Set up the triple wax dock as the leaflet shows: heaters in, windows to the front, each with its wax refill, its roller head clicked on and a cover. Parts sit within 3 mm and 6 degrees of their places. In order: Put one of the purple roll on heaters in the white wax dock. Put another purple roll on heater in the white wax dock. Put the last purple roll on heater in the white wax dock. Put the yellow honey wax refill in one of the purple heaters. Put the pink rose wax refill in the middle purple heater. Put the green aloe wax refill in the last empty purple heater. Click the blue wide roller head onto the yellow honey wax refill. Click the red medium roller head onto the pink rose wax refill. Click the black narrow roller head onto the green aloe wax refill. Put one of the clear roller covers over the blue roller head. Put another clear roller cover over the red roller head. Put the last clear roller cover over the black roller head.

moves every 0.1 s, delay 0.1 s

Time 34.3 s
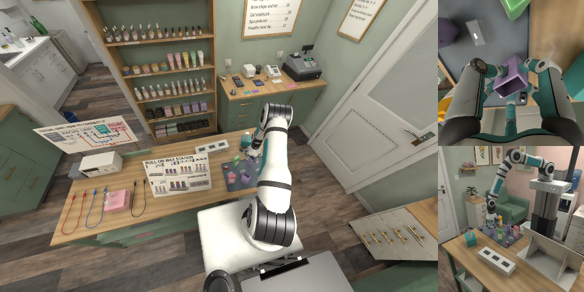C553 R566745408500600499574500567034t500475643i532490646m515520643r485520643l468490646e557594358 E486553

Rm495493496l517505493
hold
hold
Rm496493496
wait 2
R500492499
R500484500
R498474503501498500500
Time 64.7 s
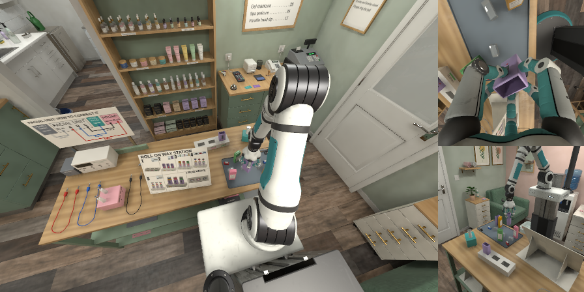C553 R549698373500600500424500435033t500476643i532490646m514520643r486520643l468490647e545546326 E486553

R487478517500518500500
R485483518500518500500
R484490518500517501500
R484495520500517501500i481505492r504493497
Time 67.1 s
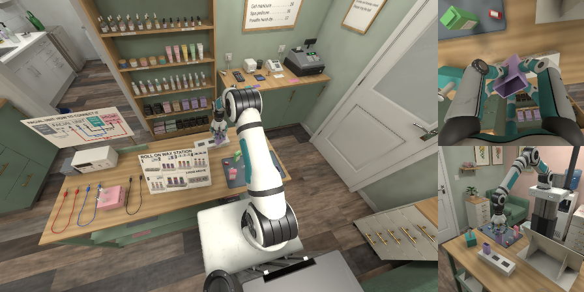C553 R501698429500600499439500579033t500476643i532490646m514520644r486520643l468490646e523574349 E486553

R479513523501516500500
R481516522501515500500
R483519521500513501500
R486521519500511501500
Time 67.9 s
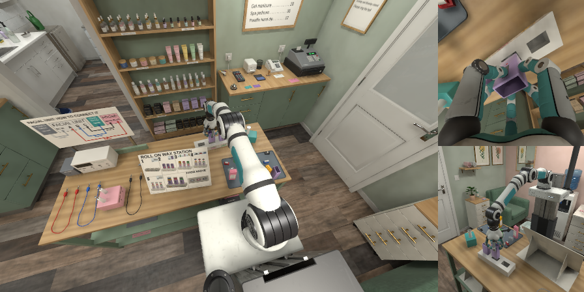C553 R488713445500600498468502595033t500476643i532490646m514520644r486520643l468490646e515605358 E486553

hold
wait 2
Rr502492496
R502498500
Rm498492497r502492497
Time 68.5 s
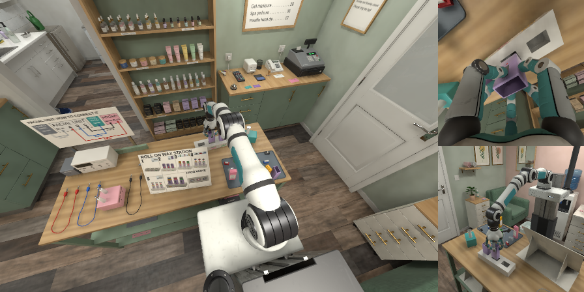C553 R488713445500600499469501595032t500476643i532490646m514520644r486520643l468490646e515605358 E486553

hold
hold
R501499498499500500500
R501501498498500500500
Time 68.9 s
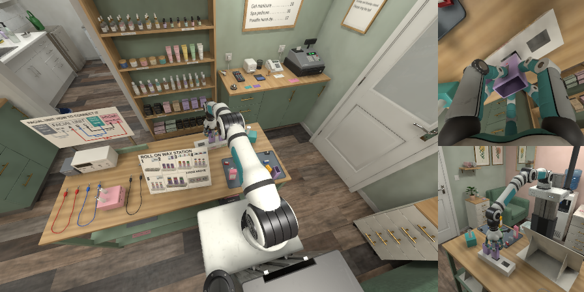C553 R488713445500600499469501595033t500476643i532490646m514520644r486520643l468490646e515606358 E486553

R501503498498500500500
R501504499
R501504499
R501503499
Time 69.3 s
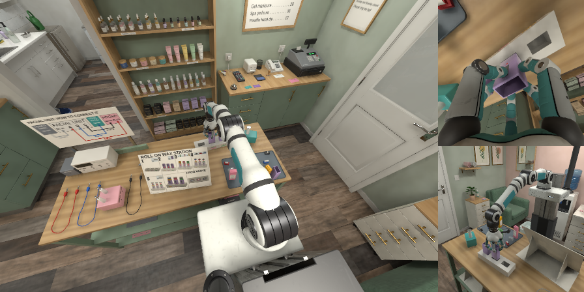C553 R488715445501600496469504595033t500476643i532490646m514520644r486520643l468490646e515609358 E486553

R502504498
R502504499
R502504499
R502505499
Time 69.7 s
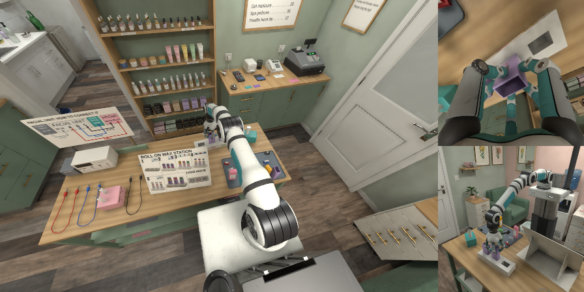C553 R488717445501600496469504595033t500476643i532490646m514520644r486520643l468490646e515611358 E486553

R501504499
R501504499l520505491
R501504498
R501505498
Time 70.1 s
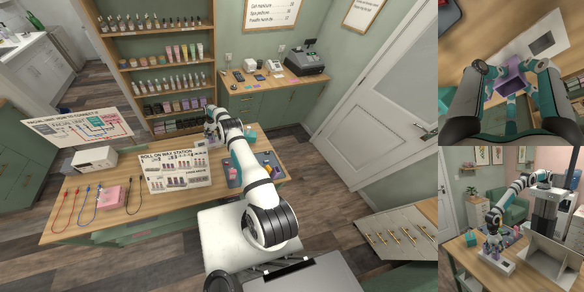C553 R488720445501600496469504595033t500476643i532490646m514520644r486520643l468490646e515614359 E486553

R501504499
R501504499
R501503499
R501502498
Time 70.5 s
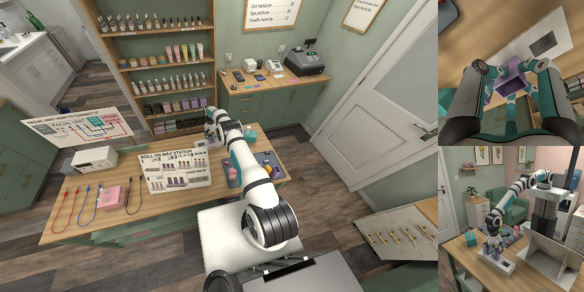C553 R488722445501600496469504595032t500476643i532490646m514520644r486520643l468490646e515616359 E486553

R501501498
R501501499m499492496
R501501499i481505491
R501502499m499492497
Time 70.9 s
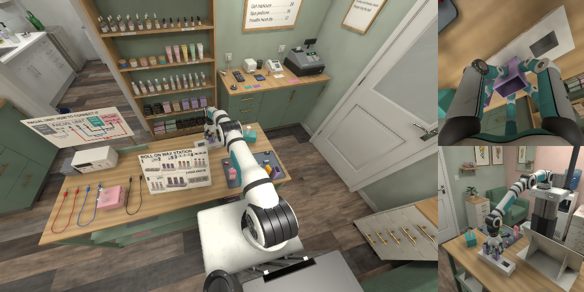C553 R487723445501600497469504595032t500476643i532490646m514520644r486520643l468490646e515617359 E486553

R501503499
R501499499i481506492
hold
R501499498
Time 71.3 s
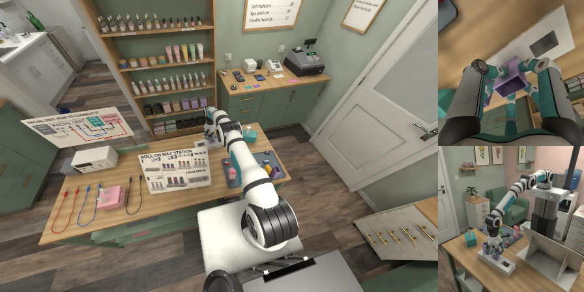C553 R487723445501600496469504595032t500476643i532490646m514520644r486519643l468489646e515618359 E486553

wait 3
Rt500503499i484504494m499494498r501494498l516504494
Rt500501499i494502498m500498499r500498499l506502498
Rt500499500i501500500m500501500r500501500l500500501
Rl499500500
Rt500499500m501500500r499500500
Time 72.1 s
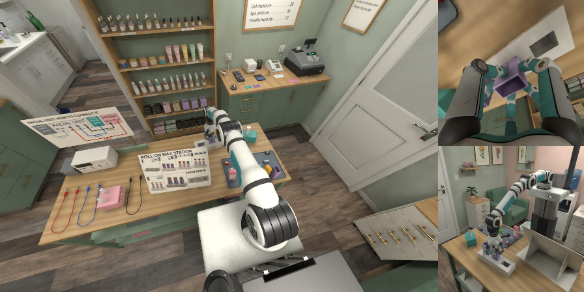C553 R487723445501600496469504595035t500475643i534489646m514521644r486521644l466489647e515617359 E486553

Rt500499500i501500500m501500500r499500500l500500499
Rt500497500i502499500m503502500r498502500l498499499
Rt500492501i506498500m507508501r494508501l494498499
Rt500489502i507498500m508510502r491511502l492497500
Rt500489502i505498500m507509502l495498500
Rt500493502i501499500r495506502
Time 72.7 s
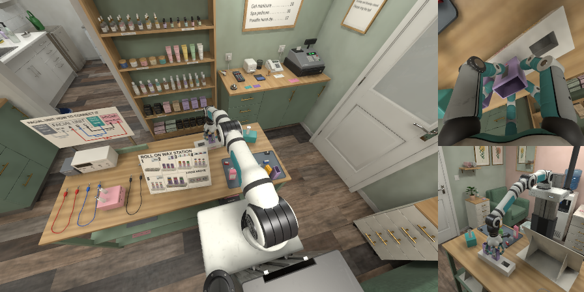C553 R487723445501600496469504595050t500467644i538488646m520527645r481527644l462488646e515617359 E486553

Rt500496501i499500500m502503501
Rt500498501
R502496499
R502492499l500500501
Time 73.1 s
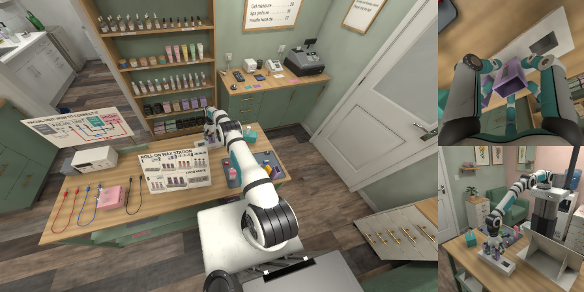C553 R487723445501600496469504595064t500460646i540487646m524532646r476533646l460487646e515617359 E486553

R502487499
R501483499
R501481499l501501500
R501482499
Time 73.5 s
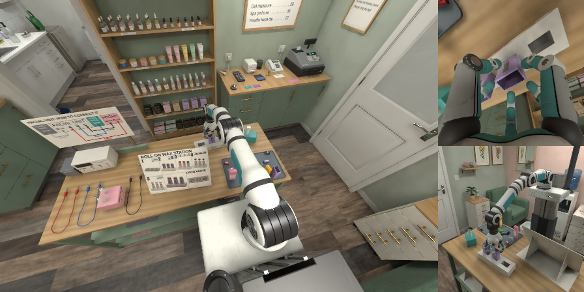C553 R487718445501600497469503595065t500459646i539487646m524532646r476533646l460487647e515613359 E486553

R501486500
R501489499
Rl501500500
R502497499
